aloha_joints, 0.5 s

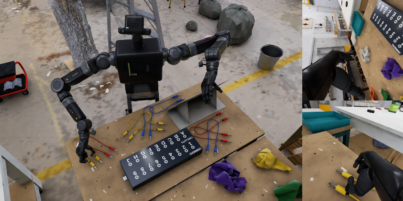R joints 30 67 -59 104 14 -43 112, 483 -356 53, 33 34 -88, 78 -63 5, 16, tips 17 25 106, 17 69 108, 6 43 75, -10 40 66, -21 39 60. L joints 55 106 -27 131 94 -54 -32, 367 385 445, 57 42 -70, -59 81 0, 96, tips 15 12 123, 21 -106 124, 4 -106 125, -13 -107 122, -28 -104 102. Torso joints 382. Base. Camera 1126 19 1365, -64 3 -77, 7 100 -3
[0.960, 1.856, -0.466, 2.285, 1.637, -0.940, -0.552, 1.00, 0.015, 0.012, 0.123, 0.021, -0.106, 0.124, 0.004, -0.106, 0.125, -0.013, -0.107, 0.122, -0.028, -0.104, 0.102, 0.521, 1.167, -1.034, 1.818, 0.244, -0.758, 1.955, 0.17, 0.017, 0.025, 0.106, 0.017, 0.069, 0.108, 0.006, 0.043, 0.075, -0.010, 0.040, 0.066, -0.021, 0.039, 0.060, 0.382, 0.000, 0.000, 0.000]

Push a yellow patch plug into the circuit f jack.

[0.960, 1.856, -0.466, 2.285, 1.636, -0.940, -0.552, 1.00, 0.015, 0.012, 0.123, 0.021, -0.106, 0.124, 0.004, -0.106, 0.125, -0.013, -0.107, 0.122, -0.028, -0.104, 0.102, 0.492, 1.102, -1.009, 1.748, 0.231, -0.790, 2.043, 0.17, 0.017, 0.025, 0.106, 0.017, 0.069, 0.107, 0.006, 0.043, 0.075, -0.010, 0.040, 0.066, -0.021, 0.039, 0.060, 0.382, 0.000, 0.000, 0.000]
